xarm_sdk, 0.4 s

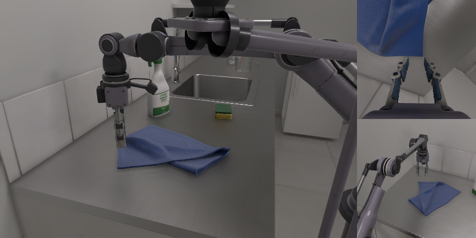R 421 465 87, 1 -1 -100, -96 30 -1, 39. Camera -218 620 405, 82 -42 -38, -45 -89 1
arm.set_servo_cartesian([420.9, 465.0, 86.8, -179.4, -0.4, -107.2])
arm.set_gripper_position(314)

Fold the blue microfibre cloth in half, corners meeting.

arm.set_servo_cartesian([422.8, 471.0, 86.5, -179.4, 0.0, -104.4])
